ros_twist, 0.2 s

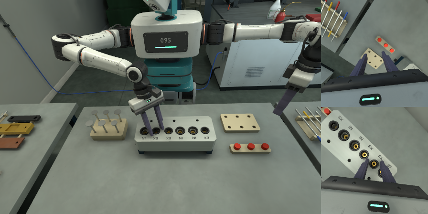R 474 -30 135, 24 20 -95, 63 -78 0, 43. L 418 445 228, 0 0 -100, 78 -63 0, 55. Base. Camera 861 58 664, -70 -11 -71, -9 99 -7

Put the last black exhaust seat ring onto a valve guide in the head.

right_twist: {linear: {x: 0.000, y: 0.000, z: 0.000}, angular: {x: 0.00, y: 0.00, z: 0.00}}
right_gripper: {position: 0.049}
left_twist: {linear: {x: 0.000, y: 0.000, z: 0.000}, angular: {x: 0.00, y: 0.00, z: 0.00}}
left_gripper: {position: 0.055}
cmd_vel: {linear: {x: 0.000, y: 0.000}, angular: {z: 0.00}}
